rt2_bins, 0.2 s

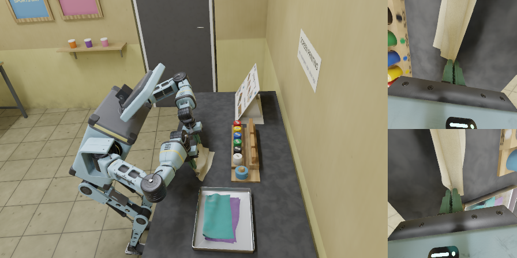R 489 -116 79, 27 1 -96, 96 1 27, 3. L 490 99 80, 28 0 -96, -96 -1 -28, 2. Base. Camera 718 -1202 1112, -15 80 -58, 99 13 -9

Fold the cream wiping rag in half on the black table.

0 117 128 118 127 123 128 255 118 128 118 128 123 128 255 128 128 128
